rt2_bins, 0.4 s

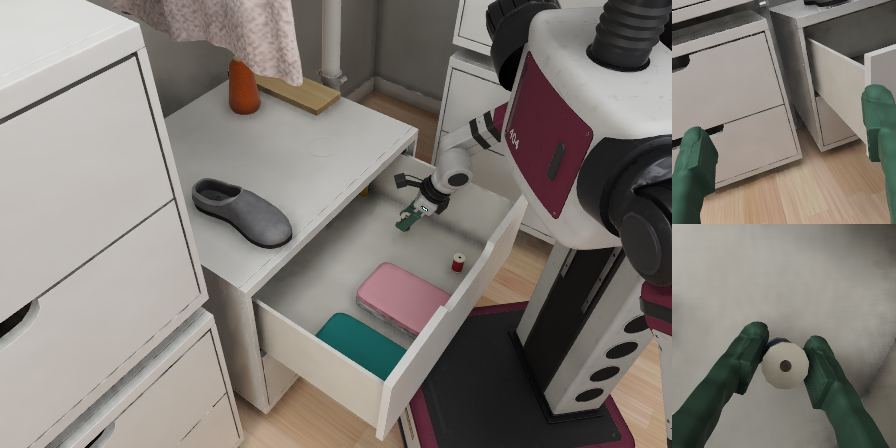R 138 -381 65, 39 -21 -90, -49 -87 0, 24. L 299 326 232, 53 -84 -7, -84 -54 3, 100. Camera 461 520 1020, -12 -69 -72, -99 15 1

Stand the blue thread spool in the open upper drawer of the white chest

0 128 128 103 128 128 127 222 128 128 128 128 128 128 0
